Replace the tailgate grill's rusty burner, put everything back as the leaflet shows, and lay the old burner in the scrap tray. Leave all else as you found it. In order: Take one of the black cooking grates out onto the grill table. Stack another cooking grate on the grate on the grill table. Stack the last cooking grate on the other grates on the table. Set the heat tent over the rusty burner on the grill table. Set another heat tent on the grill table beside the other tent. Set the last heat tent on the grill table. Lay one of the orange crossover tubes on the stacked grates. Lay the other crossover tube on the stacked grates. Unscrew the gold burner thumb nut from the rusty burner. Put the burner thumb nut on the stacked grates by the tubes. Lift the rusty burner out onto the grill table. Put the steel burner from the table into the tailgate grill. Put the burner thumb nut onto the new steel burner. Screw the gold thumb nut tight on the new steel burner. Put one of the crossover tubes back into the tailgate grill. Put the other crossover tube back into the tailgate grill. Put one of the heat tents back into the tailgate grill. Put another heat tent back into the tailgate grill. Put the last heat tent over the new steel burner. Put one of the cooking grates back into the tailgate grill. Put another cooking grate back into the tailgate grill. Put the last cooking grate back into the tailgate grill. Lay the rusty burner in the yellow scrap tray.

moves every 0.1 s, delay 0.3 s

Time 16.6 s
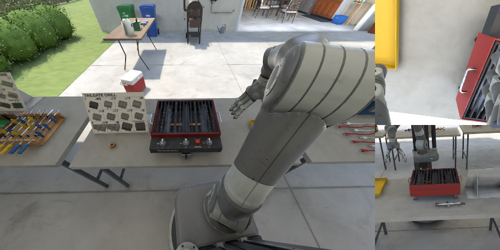C551 R586624376500600500401500486153t500408676i530590678m500590678r470590678e545529290 E492550

hold
E510499
E534496
E567493
E599490
E621487
E627486
E617488
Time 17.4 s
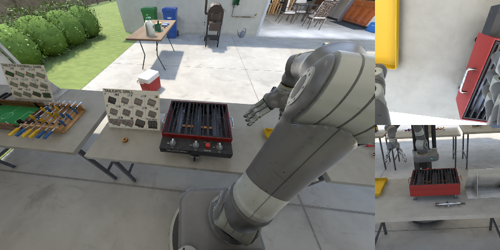C550 R619624351500600500401500510153t500408676i530590678m500590678r470590678e558529277 E505549

E591491
E555494
hold
hold
hold
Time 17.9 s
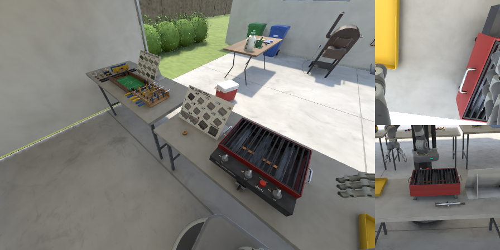C546 R666625266500600500422500563153t500408676i530590678m500590678r470590678e574531236 E538545

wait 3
E499500
E486501
E462503
E432504
E401506
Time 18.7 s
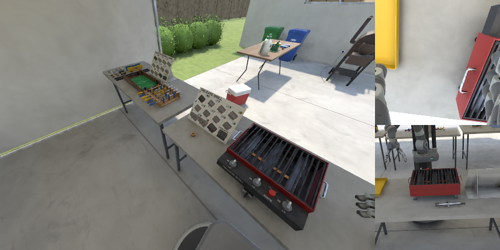C546 R667625261500600500424500565153t500408676i530590678m500590678r470590678e575531234 E540545

E375507
E357508
E346509
E345509
E352509
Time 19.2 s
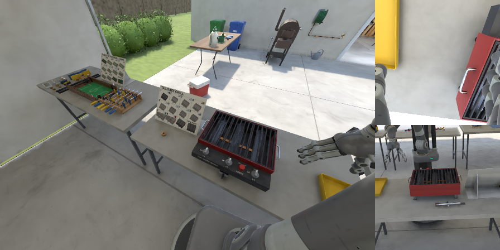C547 R634625333500600500403500524153t500408676i530590678m500590678r470590678e564530268 E513547

E369508
E393507
E424505
E456502
hold
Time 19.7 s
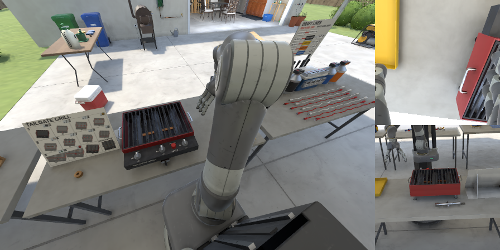C550 R517624399500600500416500446153t500408676i530590678m500590678r470590678e516529303 E467549

hold
hold
hold
hold
hold
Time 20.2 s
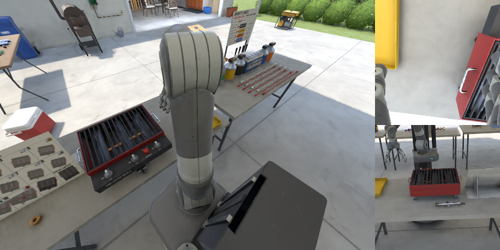C551 R482624400500600500429500430153t500408676i530590678m500590678r470590678e500529305 E455550

R485500487500501500500
R471500475500502500500
R465499469
R466498470500501500500
R467497471500502500500
R465496470499502500500
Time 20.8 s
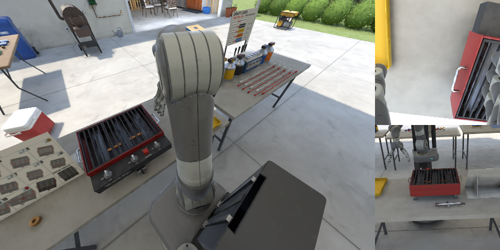C551 R471623391500600500427500431153t500408676i530590678m500590678r470590678e499527300 E455550

R465497470499502500500
R466499470
R466499471500502501500
R465499472
R464499473499502500500
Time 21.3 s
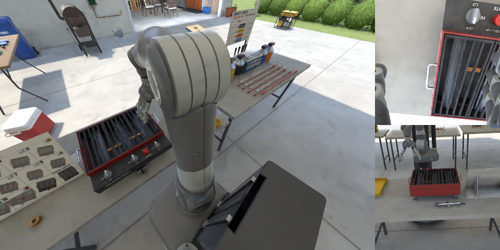C551 R452622374500600500425500434153t500408676i530590678m500590678r470590678e499526291 E455550

R464498472499502500500
R464498471
R465498470500501501500
R466499471500502501500
R466500471500502500500
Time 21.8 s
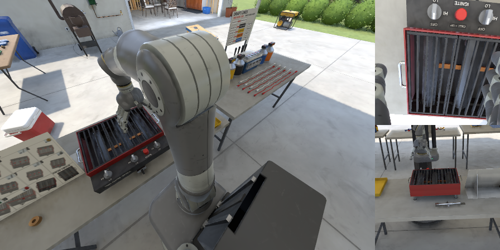C551 R432621358500600500423500437153t500408676i530590678m500590678r470590678e497526288 E455550

R466500471499502500500
R468499473
R481498483500501501500
R494500494
hold
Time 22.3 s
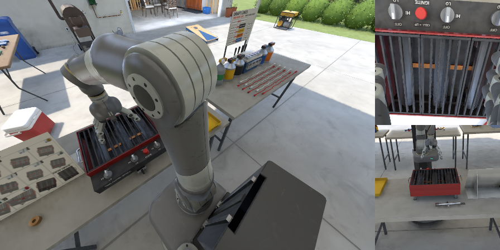C551 R413621343501600500420500440153t500408676i530590678m500590678r470590678e493526290 E455550

hold
hold
R486501488501500501500
R471503476502500502500
R465503470503500502500
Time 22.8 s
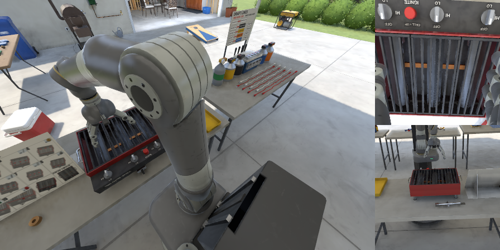C551 R412621341500600500420500440153t500408676i530590678m500590678r470590678e492526289 E455550

R466501470503500502500
R467502470503499503500
R466504470503499503500
R467502470503500503500
R467501471503500503500
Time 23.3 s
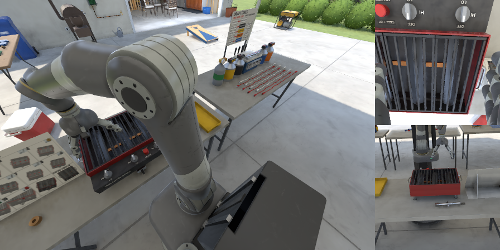C551 R394622326497600505420500440153t500408676i530590678m500590678r470590678e486527291 E455550

R467501471502500503500
R468502472502500503500
R480502483
R494501494
R501499500500499501500
